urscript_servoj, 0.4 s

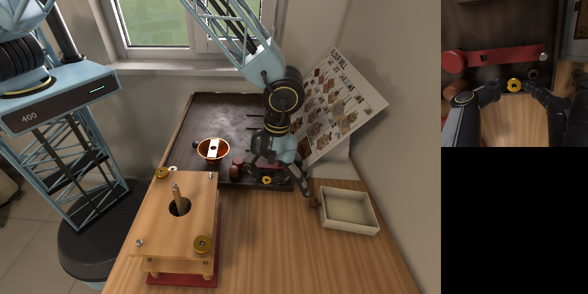R joints -18 52 4 86 -5 42 3, 773 261 881, 0 0 -100, 93 36 0, 24, tips 0 -25 176, 30 108 169, 0 22 178, -30 108 169. Torso joints 555. Camera 912 -141 1364, -46 60 -66, 81 59 -3
servoj([-0.3061, 0.9029, 0.0683, 1.5034, -0.0814, 0.7398, 0.0445])
rq_move(215)
set_thumb([0.000, -0.025, 0.176])
set_index([0.030, 0.108, 0.169])
set_middle([0.000, 0.022, 0.178])
set_ring([-0.030, 0.108, 0.169])
set_torso([0.555])

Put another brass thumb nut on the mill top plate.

servoj([-0.3056, 0.8998, 0.0685, 1.5018, -0.0813, 0.7431, 0.0440])
rq_move(240)
set_thumb([0.000, -0.016, 0.173])
set_index([0.030, 0.098, 0.176])
set_middle([0.000, 0.008, 0.173])
set_ring([-0.030, 0.098, 0.175])
